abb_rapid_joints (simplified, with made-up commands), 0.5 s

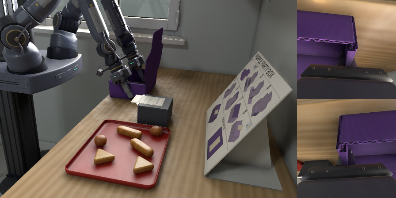R joints -46 61 -39 111 -21 -6 45, 520 -86 26, 51 -1 -86, -1 100 -1, 9. L joints -35 56 -39 114 -34 -10 47, 520 154 25, 49 0 -87, 0 100 0, 9. Torso joints 560. Base. Camera 817 -1092 437, -19 90 -38, 97 23 5
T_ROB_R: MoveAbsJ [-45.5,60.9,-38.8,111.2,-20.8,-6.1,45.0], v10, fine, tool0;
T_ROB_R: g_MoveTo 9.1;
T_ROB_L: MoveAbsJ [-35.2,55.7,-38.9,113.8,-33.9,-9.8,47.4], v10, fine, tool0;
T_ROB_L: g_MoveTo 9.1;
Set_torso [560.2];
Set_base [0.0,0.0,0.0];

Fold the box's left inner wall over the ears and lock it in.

T_ROB_R: MoveAbsJ [-45.1,61.1,-39.1,111.8,-21.1,-6.1,44.6], v20, fine, tool0;
T_ROB_R: g_MoveTo 30.1;
T_ROB_L: MoveAbsJ [-36.2,56.5,-39.5,114.2,-33.0,-10.8,47.4], v10, fine, tool0;
T_ROB_L: g_MoveTo 30.1;
Set_base [-0.1,0.0,0.0];
